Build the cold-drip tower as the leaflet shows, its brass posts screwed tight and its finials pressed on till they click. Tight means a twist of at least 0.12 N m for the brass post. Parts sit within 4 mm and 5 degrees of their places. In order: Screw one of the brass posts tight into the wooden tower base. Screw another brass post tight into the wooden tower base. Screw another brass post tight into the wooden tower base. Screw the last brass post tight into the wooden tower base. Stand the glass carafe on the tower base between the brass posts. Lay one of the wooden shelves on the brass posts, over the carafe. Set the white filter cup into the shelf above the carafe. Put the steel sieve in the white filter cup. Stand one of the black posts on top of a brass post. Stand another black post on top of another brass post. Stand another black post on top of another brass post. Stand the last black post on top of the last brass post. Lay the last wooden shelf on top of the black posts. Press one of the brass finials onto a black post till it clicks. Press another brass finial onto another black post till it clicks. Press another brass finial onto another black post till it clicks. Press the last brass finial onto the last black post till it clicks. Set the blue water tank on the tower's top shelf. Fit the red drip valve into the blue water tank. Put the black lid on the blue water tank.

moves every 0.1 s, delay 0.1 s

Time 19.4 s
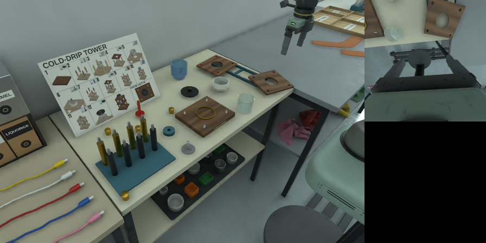C541 R613611483500600500575500566110e644514407

hold
B500504500
B500513500
B500526499
B499539499
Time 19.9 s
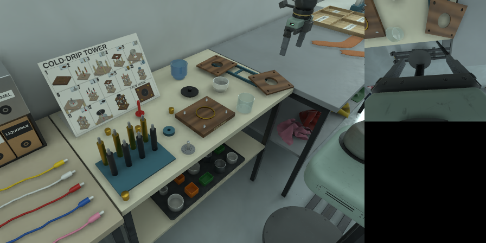C541 R611611481500600500575500566110e642514405

B499549499
B500556499
B499560499
B499561499
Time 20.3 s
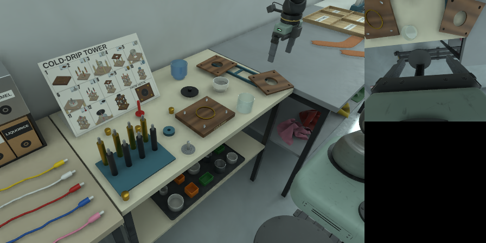C541 R594611466500600500575500566110e627514392

B499560499
B499555499
B500548499
B499538500
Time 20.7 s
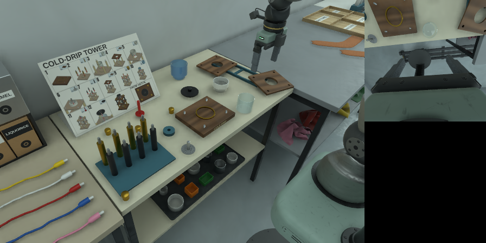C541 R575611448500600500576500565110e607514374

B499527500
B500514500
hold
hold
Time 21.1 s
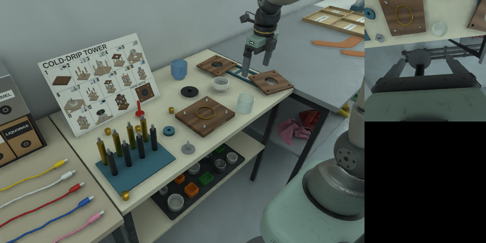C541 R567611442500600500576500565110e598514365

hold
hold
hold
hold
R487503496500498500460
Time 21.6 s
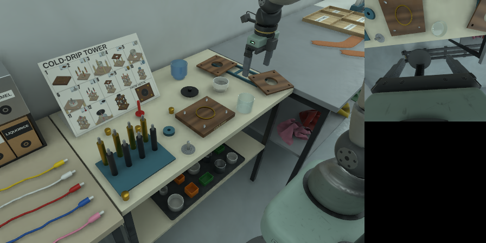C541 R568611442500600500576500565110e598514365

R473505491500496500460
R461506489500494500460
R454507488500493500472
R450509487500492500500
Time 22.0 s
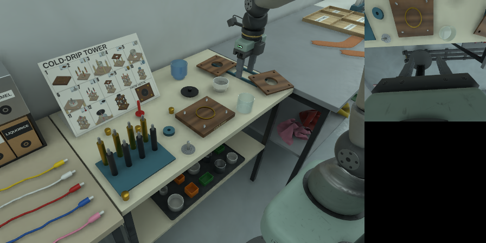C541 R555613438500600500571500571044e595515366

R449509487500492500500
R449508486500492500500
R450507486500492501500
R451507487500493501500
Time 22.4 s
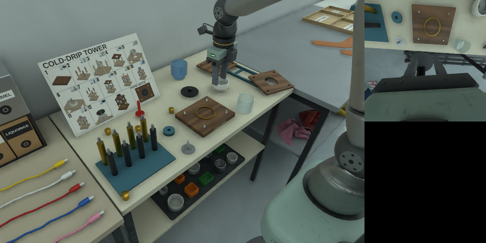C541 R532617432501600500562500579042e587517371

R451507487500493500500
R449507486500492500500
R448507486500492501500
R449508487500492501500
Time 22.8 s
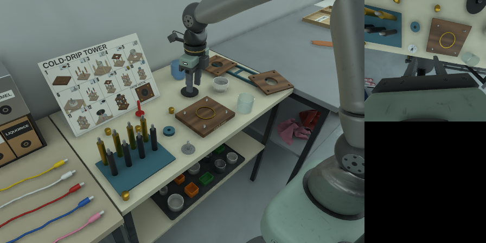C541 R510620426501600500552500585042e576522376

R449508487500492500500
R448508486500493500500
R449510485500493501500
R451513485500493501500
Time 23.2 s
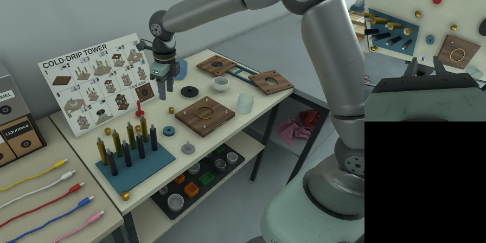C541 R487623420501600500542500591042e562530380

R454516487501493500500
R466521490501494500500
R479524493500496501500
R491520497
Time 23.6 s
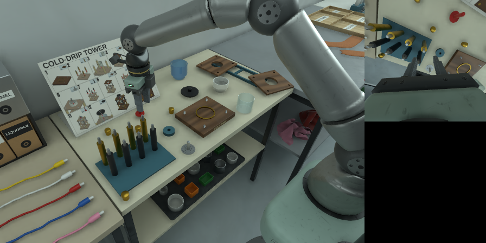C541 R469632414501600500533500595042e549541382

R498514499
R500507500
R501503501
hold
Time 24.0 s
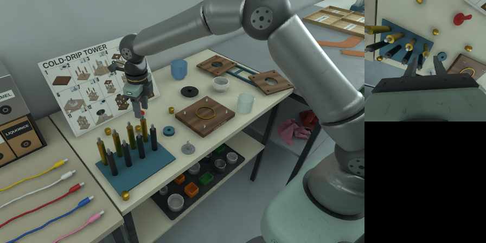C541 R468637414500600500532500595042e546545383

hold
hold
hold
R499513501
R499525501500500499500
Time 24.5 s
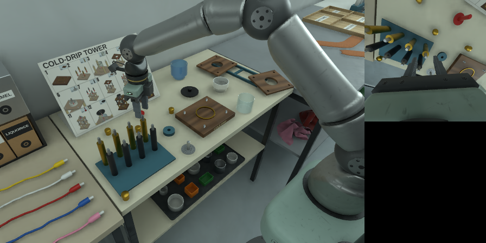C541 R468637414500600500532500595042e546544383

R499531501
R499528501
R499521501
R500514500
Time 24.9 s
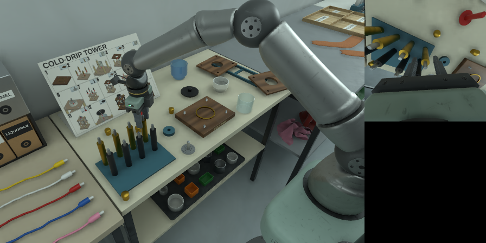C541 R468650415501600500532500595042e542550385

R501507500
hold
hold
R500500500500500500468
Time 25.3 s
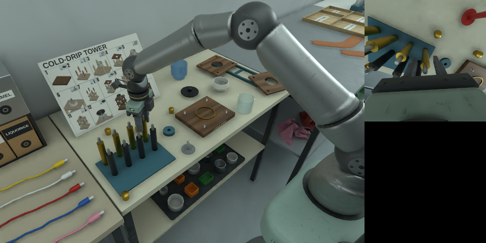C541 R468653415501600500532500595042e541551385

hold
hold
hold
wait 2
R500490500
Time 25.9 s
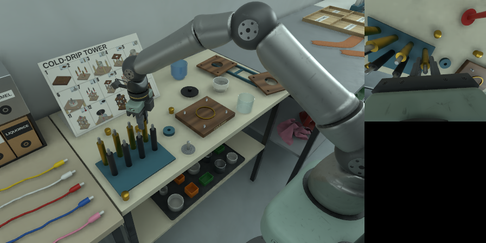C541 R468653415501600500532500595021e541551385

R502479502
R511472510500503500500
R521472520500507500500
R530480530500510500500
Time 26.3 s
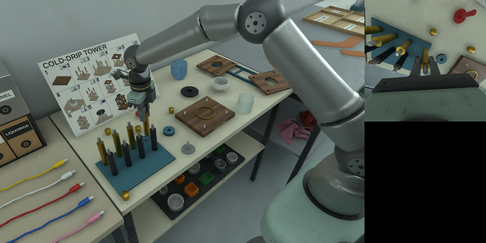C541 R472642419501600500537500593021e547545385

R535489537500512500500
R537495539500513500500
R538496539500513500500
R539496538500512500500
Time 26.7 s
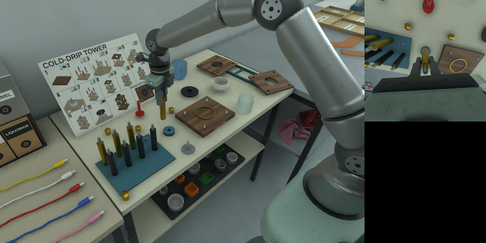C541 R487639434500600500552500585021e554542389

R539495537500512500500
R538496537500513499500
R537497538500513500500
R538497537501512500500
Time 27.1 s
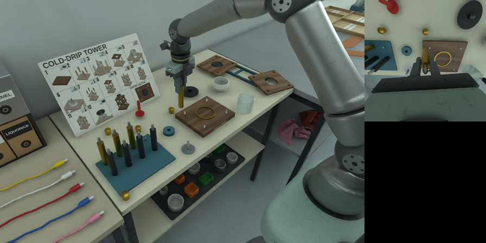C541 R503637450501600500567500574021e561540394

R540497536501512500500
R539499535500512500500
R538502533500512500500
R532509527500510500500
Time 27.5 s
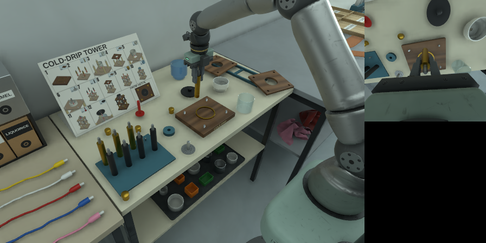C541 R521637466500600500580500560021e568540399

R525515521500507500500
R514516512500504500500
R505511504
R501506500
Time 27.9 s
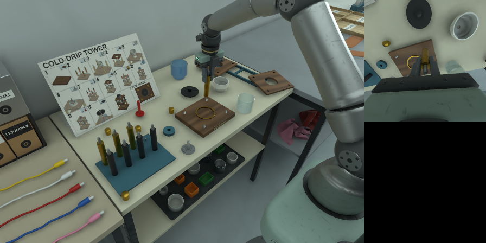C541 R530643474500600500585500552021e571543405

R501503500
hold
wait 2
R500500500
R501502500501500500500
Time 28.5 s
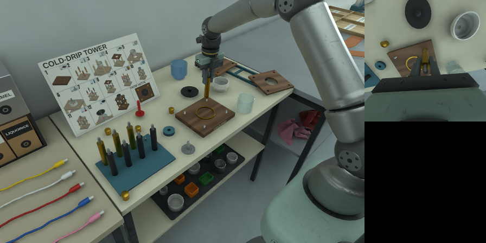C541 R530644474500600500585500552021e571543405

R502504500
R502504500
R501505500
R500504500
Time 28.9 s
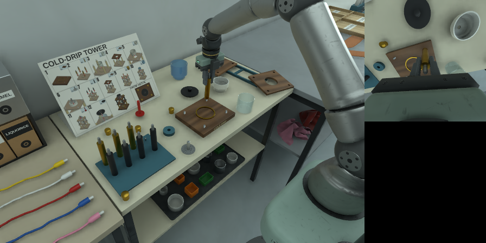C541 R531645474500600501585499552021e571543405

R500504500
R500504500
R500505500
R500504500
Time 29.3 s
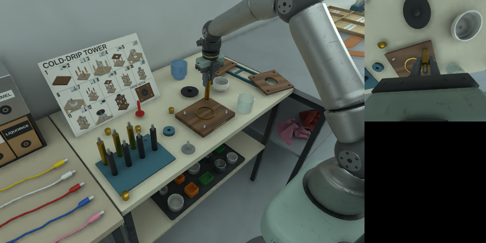C541 R531647474500600501585499552021e571544406

R500504500
R500504498
R500505498
R500500500
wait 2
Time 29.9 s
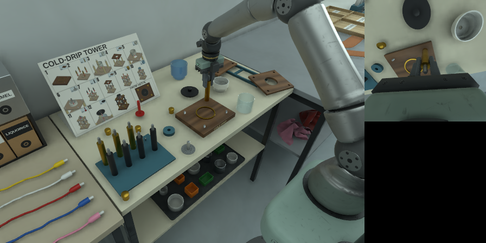C541 R531648474500600501585499552021e571545406

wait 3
R500500500500521500505
R500501500500543500500
R500501500500549500500
R500501500500549500500
